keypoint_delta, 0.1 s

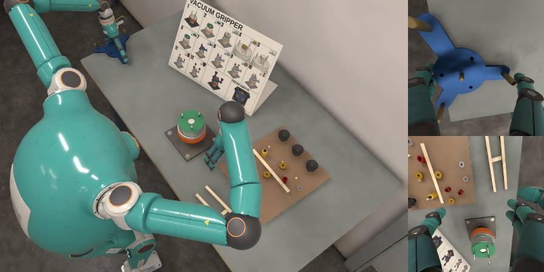R 69 1107 584, 0 100 0, -86 0 -50, 112, tips 0 -65 145, 12 64 147, -12 64 146. L -372 1266 1173, 9 99 -13, 55 -16 -82, 126, tips 0 79 143, 12 -79 144, -12 -79 144. Base. Camera 1284, 0 86 51, 100 0 0

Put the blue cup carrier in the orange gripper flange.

R500500500504500502496500498t500500500i500500500m500500500 L500500500t500496502i500505503m500505502 B500500500
